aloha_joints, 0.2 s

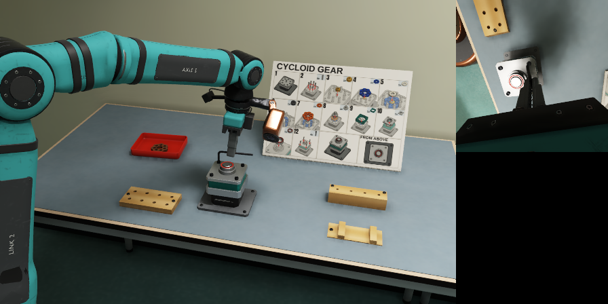R joints 39 9 98 4 79 54, 578 -398 136, -5 12 -99, 100 -5 -5, 4. Camera -499 -557 749, 86 14 -49, 15 -99 -1
[0.676, 0.154, 1.714, 0.062, 1.380, 0.934, 0.04]

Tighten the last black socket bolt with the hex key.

[0.681, 0.151, 1.720, 0.073, 1.383, 1.004, 0.00]
